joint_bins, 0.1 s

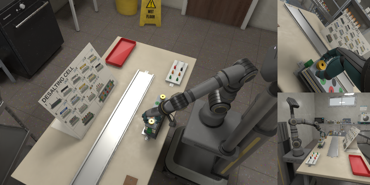R joints -20 -12 29 115 -22 49 50, 338 267 113, -1 -1 -100, 98 19 -1, 34, tips 11 16 104, 20 62 105, 5 62 105. Torso joints 386. Base. Camera 189 754 1033, 24 -54 -80, -92 -40 0

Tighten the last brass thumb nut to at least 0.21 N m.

100 130 91 128 161 125 60 110 128 128 128 128 128 128 128 128 128 128 128 128 128
